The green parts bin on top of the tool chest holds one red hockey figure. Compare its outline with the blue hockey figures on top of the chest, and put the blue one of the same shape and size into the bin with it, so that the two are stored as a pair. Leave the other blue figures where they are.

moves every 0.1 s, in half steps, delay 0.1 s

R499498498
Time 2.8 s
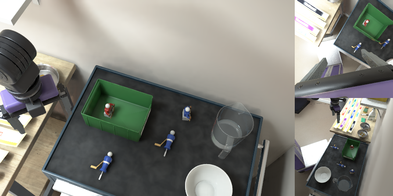C562 R446686336500600500590500544110e366636360

R499502498
R499512498e500514500
R499526498e500530500
R499538498e500540500
R499548498e499546503
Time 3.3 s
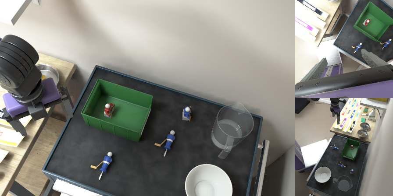C562 R446691336500600500590500544110e366639361

R499546498e499544503
R499538498e500540500
R499534498e499538498
R499540498e500542500
R499540498e500542500
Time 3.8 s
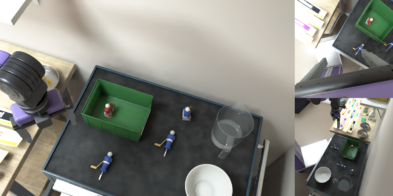C562 R445703336500600500590500544110e366651361

R499540498e500542500
R499538498e500542500
R499538498e500542500
R499538498e500542500
R499532498e501538497
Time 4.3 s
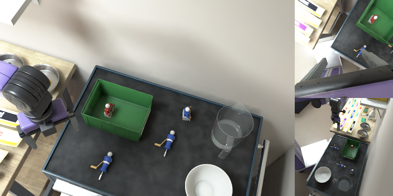C562 R445715336500600500590500544110e366663361

R499520498e501528497
hold
hold
hold
hold
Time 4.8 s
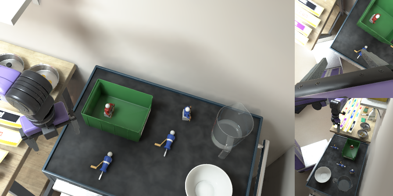C562 R445719335500600500590500544110e366668360

hold
R514498506503506501500
R532500515506514504500
R549500522511522503500
R561498527513528504500
R569500530515530503500
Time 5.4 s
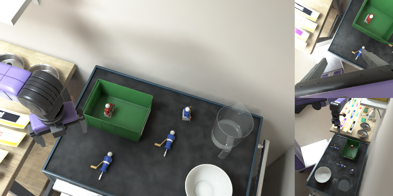C562 R452719339498600504594500535110e373669359

R573500532515532503500
R574500534516534501500e562500477
R574502534518534500500e557498475
R575502533518532500500e551502476
R575500533517532498500e551502476
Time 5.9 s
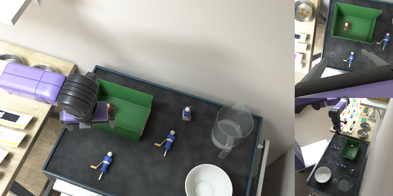C562 R471720348498598518600501505110e391669354

R576502535516534496500
R576504535516534496500
R577504532518532495500
R577506532517532494500
R579506531516534492500e532512484
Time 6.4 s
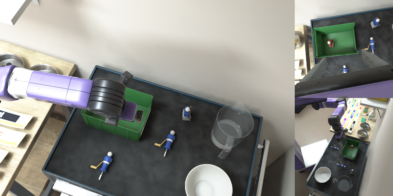C562 R492721357507595531597501475110e405672347

R577508532516534492472e530512484
R576508531516534492500e527518486
R578512530515534490500e526522489
R578514530514532488500e525528492
R578514530514532488500e522528491
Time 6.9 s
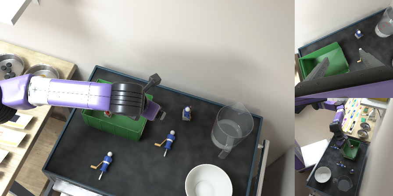C562 R516725367526588539583501444082e415678342

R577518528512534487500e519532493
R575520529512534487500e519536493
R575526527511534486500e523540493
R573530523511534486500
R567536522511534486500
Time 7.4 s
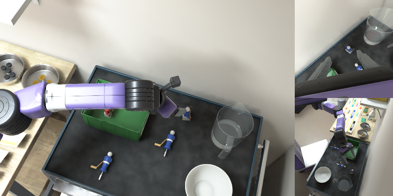C562 R535731374544582537564500423082e421686339

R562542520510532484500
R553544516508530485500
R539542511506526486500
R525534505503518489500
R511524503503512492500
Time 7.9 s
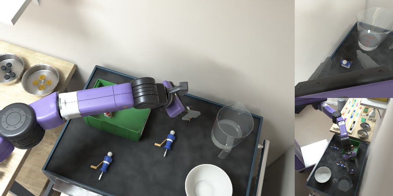C562 R550743379562573527540500408082e426699336

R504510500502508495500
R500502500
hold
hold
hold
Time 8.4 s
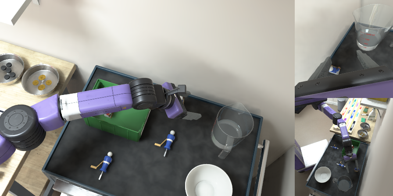C562 R552747379566571524534500406082e425703337

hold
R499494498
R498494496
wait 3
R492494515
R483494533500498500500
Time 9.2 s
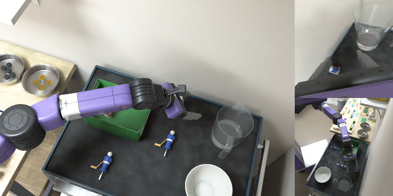C562 R552746379566571524534500406082e425703337

R478502545499496498500
R478514545501496497500
R482530536
R490542521500498500500
R495546507e501516497
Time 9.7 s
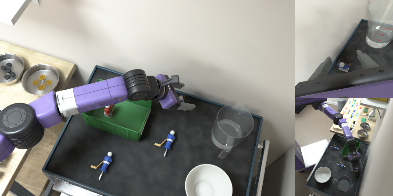C562 R547750390567570526536500407082e423705339

R496542502e497516499
R496528502
R499520498
R499508498
hold
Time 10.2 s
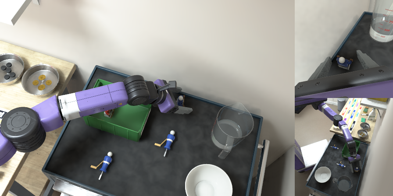C562 R547760391566570526537500407082e424710338

hold
R497496499500500500460
R499496498500500500460
R499496498500500500460
R498496496502500499460
R496496497502500499460
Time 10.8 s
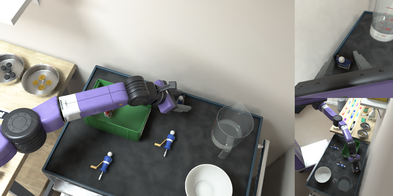C562 R547761391566570526537500407050e424710338

R497498499500500500490
R501494497500500500490
R498480496500500500490
R496462497500498500500
R491442500498490501500
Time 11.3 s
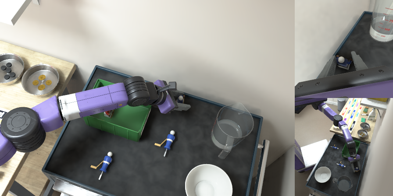C562 R547760391566570527537500407049e423709339

R486426498497482504500
R473414496498474505500
R461410493498468505500
R442420492496466506500e468432521
R426434486495468507500e456434527
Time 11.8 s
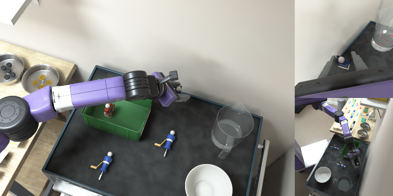C562 R542740391558572537554500416049e420697342

R412454482495468507500e447446532
R404472479494466505500e442454532
R399488478494466505500
R399496478494468505500
R406504479494470505500
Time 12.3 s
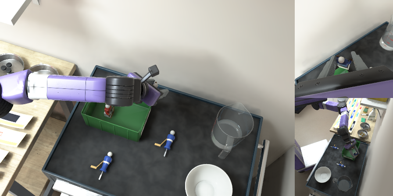C562 R518730386542576550577500436049e405683351

R416508480494472505500e464480514
R435508484496478505500
R453506488497484504500
R474504493496492502500
hold
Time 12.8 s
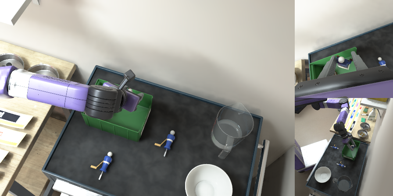C562 R499732382527579555590500455049e395679355

hold
hold
hold
R498520496
R499546498
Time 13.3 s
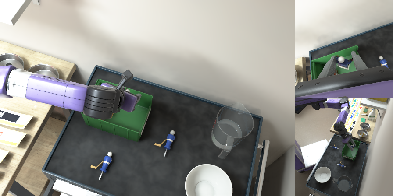C562 R498732382527580554590500456049e395679355

R500566500e504532507
R499572498e505532506
R499570498e501534506
R499564498
R499550498
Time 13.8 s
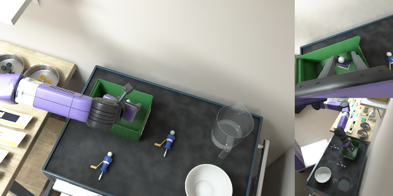C562 R498751382526580554590500456049e396687357

R499536498
R498522496
R498512496
R499504498
hold
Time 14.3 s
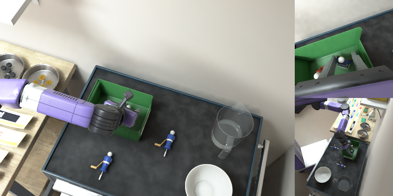C562 R498759382527580554590500456049e396693358

hold
R497496499500500500522
hold
hold
hold
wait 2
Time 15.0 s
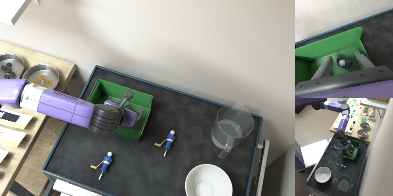C562 R498759382527580554590500456071e396694358

R499494498
R499474498
R499450498e498468496
R499422498e495450494
R499400498e497444490
R499390498
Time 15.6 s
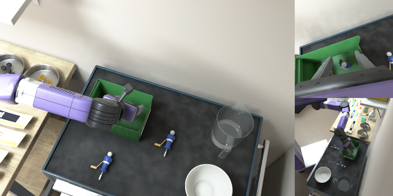C562 R498747382527580554590500456071e396687357

R499394498
R499414498
R499438498e501466488
R499466498
R499486498
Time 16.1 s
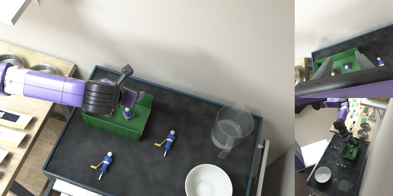C562 R498725382527580554590500456071e395676354

hold
hold
hold
hold
hold
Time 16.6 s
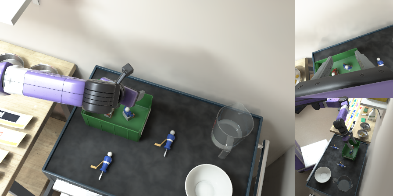C562 R498725382527580554590500456071e395675354

hold
hold
hold
hold
hold
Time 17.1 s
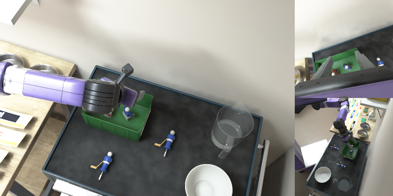C562 R498725382527580554590500456071e395675354

done
